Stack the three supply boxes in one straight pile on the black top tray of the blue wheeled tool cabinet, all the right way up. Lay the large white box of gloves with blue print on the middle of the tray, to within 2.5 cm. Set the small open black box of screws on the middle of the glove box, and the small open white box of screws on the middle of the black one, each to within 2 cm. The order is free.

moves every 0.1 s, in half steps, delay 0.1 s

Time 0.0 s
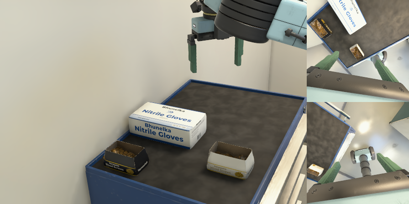C525 R640584525500600500597500524110e711546512 L533589480500600500597500524110e535535405

hold
R500504500 L500504500
R500514500e500514500 L500514500e500514500
R500528500e500528500 L500528500e500528500
R500540500e500540500 L500540500e500540500
R500550500e502546501 L500550500e500544500
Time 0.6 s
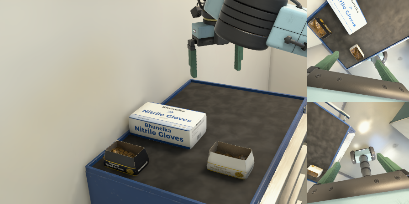C525 R640590525500600500597500524110e711552512 L533595480500600500597500524110e535540405

R500554500e502548501 L500552500e498548499
R500546500e500544500 L500546500e500544500
R500542500e500544500 L500544500e500544500
R500542500e500544500 L500542500e500544500
R500542500e500542500 L500540500e500542500
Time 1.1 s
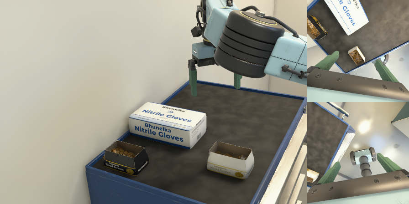C525 R640603525500600500597500524110e711564512 L533608480500600500597500524110e534553405

R500542500e500542500 L500542500e500542500
R500542500e500542500 L500542500e500542500
R500540500e500542500 L500540500e500542500
R500542500e500542500 L500542500e500542500
R500542500e500542500 L500542500e500542500
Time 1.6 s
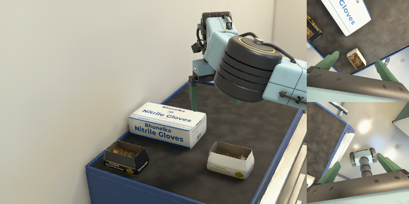C525 R640614525500600500597500524110e711575512 L533619480500600500597500524110e534564405

R500536500e498538499 L500536500e500540500
R500522500e498528499 L500522500e502532501
R500508500
L500500500
hold
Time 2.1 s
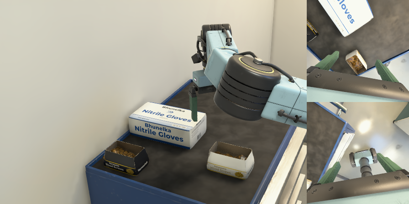C525 R640619525500600500597500524110e711581512 L533624480500600500597500524110e535570405

hold
hold
L495504506502496501500
L489504515504492502492
L477506525505486504500
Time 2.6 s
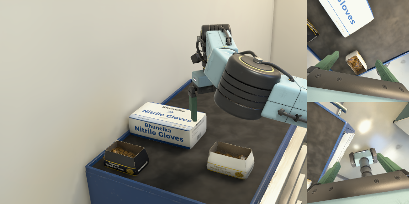C525 R640619525500600500597500524110e711581512 L532625481499600501596500526108e535570405

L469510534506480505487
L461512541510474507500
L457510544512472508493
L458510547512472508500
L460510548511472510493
